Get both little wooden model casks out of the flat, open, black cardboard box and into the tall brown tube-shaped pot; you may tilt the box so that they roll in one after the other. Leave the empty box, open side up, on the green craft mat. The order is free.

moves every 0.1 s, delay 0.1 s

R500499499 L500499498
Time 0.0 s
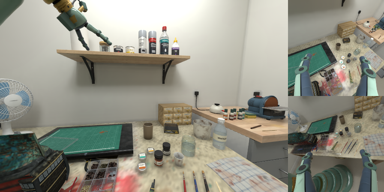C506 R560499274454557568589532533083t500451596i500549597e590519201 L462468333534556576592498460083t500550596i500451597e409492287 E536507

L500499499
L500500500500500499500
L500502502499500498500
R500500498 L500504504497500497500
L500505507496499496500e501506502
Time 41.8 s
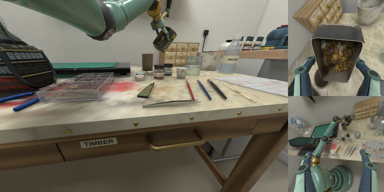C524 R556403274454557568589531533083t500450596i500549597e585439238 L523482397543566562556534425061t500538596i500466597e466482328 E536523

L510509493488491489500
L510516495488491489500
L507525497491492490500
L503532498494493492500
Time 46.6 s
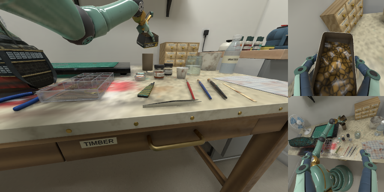C524 R556402274454557568589531533083t500450596i500549597e585439238 L504480406536549579565548441061t500537596i500466597e453484326 E536523

L461499502509501517500e478498493
L470501501509502517500
L480501501509503516500
L492502501509505516500
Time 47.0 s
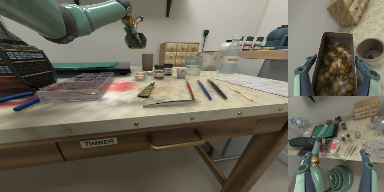C524 R556402274454557568589531533083t500450596i500549597e585439238 L488481408525545586549570449061t500537596i500466597e443484323 E536523

L500501500509506516500
L504501499509507516500
L504501499508507516500
L504502500508507516500
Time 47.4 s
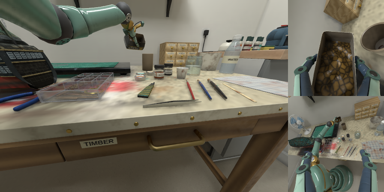C524 R556402274454557568589531533083t500450596i500549597e585439238 L486483409522539589523587456061t500537596i500466597e441485322 E536523

L504502500509508516500
L504502499508507514500
L503501499507505512500
L502499499505504509500
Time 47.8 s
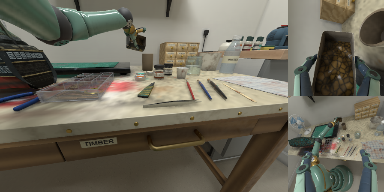C524 R556402274454557568589531533083t500450596i500549597e585439238 L488484410524534591499594466061t500537596i500466597e440485322 E536523

L502499498503503506500
L501498498502502503500
hold
hold
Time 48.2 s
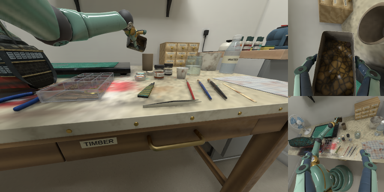C524 R556402274454557568589531533083t500450596i500549597e585439238 L489485410525532591490595469061t500537596i500466597e440485321 E536523

L502499502500498497500
L505500505499497494500
L508502509497496490500
L509502513496495487500
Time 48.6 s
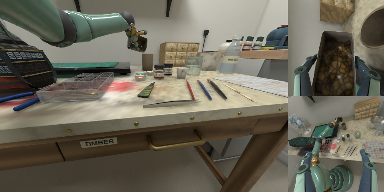C524 R556402274454557568589531533083t500450596i500549597e585439238 L490486412524532592497595468061t500537596i500466597e442486322 E536523

L510502515496495485500
L511503515496494484500
L511502514496494484500
L509502512496495486500
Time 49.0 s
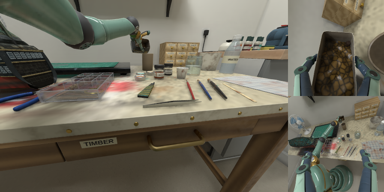C524 R556402274454557568589531533083t500450596i500549597e585439238 L494488420524533591522590462061t500537596i500466597e453487325 E536523

L506501508497497490500
L504499504499498494500
L503498501500499497500
hold
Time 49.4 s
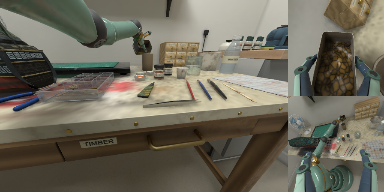C524 R556402274454557568589531533083t500450596i500549597e585439238 L497489424524533591536584460061t500537596i500466597e461486327 E536523

hold
hold
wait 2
L500498496
hold
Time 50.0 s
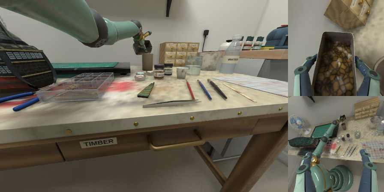C524 R556402274454557568589531533083t500450596i500549597e585439238 L497489424524533591536584459061t500537596i500466597e462486327 E536523

hold
hold
L498497494502500503500
L495496491505501506500
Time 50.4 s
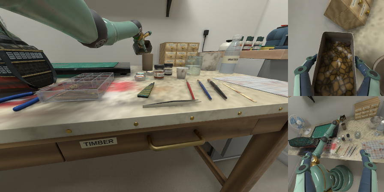C524 R556402274454557568589531533083t500450596i500549597e585439238 L497489423524533591536584460061t500537596i500466597e461486327 E536523

L492495487507502510500e481503497
L491495484509503513500
L490495482510504514500
L489494481511504515500
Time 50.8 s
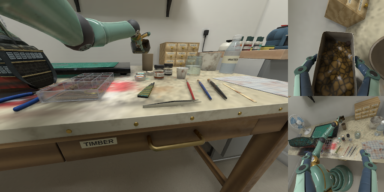C524 R556402274454557568589531533083t500450596i500549597e585439238 L494488418523527594520593468061t500537596i500466597e452488325 E536523

L489494481511504516500
L490495482511504516500
L494496485513503515500
L499497489514502514500
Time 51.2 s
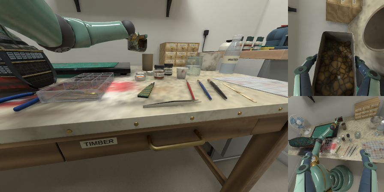C524 R556402274454557568589531533083t500450596i500549597e585439238 L489487411523517596496599483061t500537596i500466597e441489321 E536523

L503499491514501513500
L505500492515500512500
L505499493515500512500
L505499493515500513500
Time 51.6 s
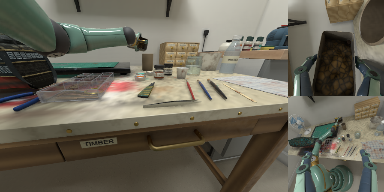C524 R556402274454557568589531533083t500450596i500549597e585439238 L491487408523501597477597505061t500537596i500466597e438492319 E536523

L505498493515499514500e503506500
L506497493515498514500
L506495493515498513500
L505497493514497513500
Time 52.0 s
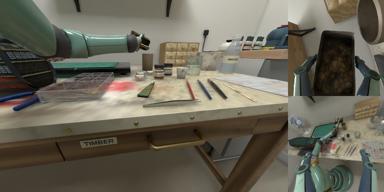C524 R556402274454557568589531533083t500450596i500549597e585439238 L493486406523484596458588524061t500537596i500466597e439495319 E536523

L505497493513496513500
L506496494513496514500
L507497494512495514500
L507497494511495514500
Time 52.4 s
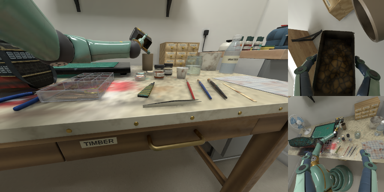C524 R556402274454557568589531533083t500450596i500549597e585439238 L495485404522471593440571537061t500537596i500466597e440498319 E536523

L506497494510495514500
L506497494510494514500
L506497494509494513500
L506498495508494513500
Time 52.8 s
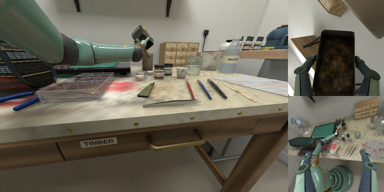C524 R556402274454557568589531533083t500450596i500549597e585439238 L498485402522462590424551540061t500537596i500466597e442499319 E536523

L506499496508494513500
L506500496507494512500e508500503
L506500496506494512500e507499503
L506499496506494512500e507500502
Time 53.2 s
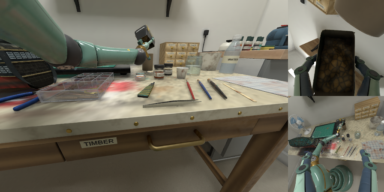C524 R556402274454557568589531533083t500450596i500549597e585439238 L501486400521457588413532537061t500537596i500466597e444500320 E536523

L505500496505494511500
L505500497505494511500
L504500498504494511500
L504500498504494511500
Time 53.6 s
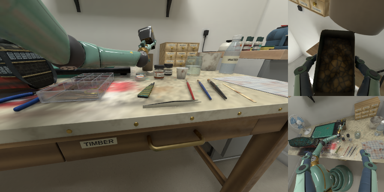C524 R556403274454557568589531533083t500450596i500549597e585439238 L503487399521454586406514530061t500537596i500465597e446500320 E536523

L505500497504494510500
L505499498503495510500
L504497498502495510500i500545480
L503497498502495510500
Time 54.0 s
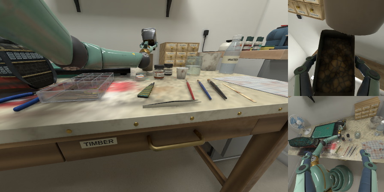C524 R556403274454557568589531533083t500450596i500549597e585439238 L505488399521454586403497522061t500537596i500465597e448501320 E536523

L503497498502495509500
L504497499502495509500
L504497499502496508500
L503497499501496507500
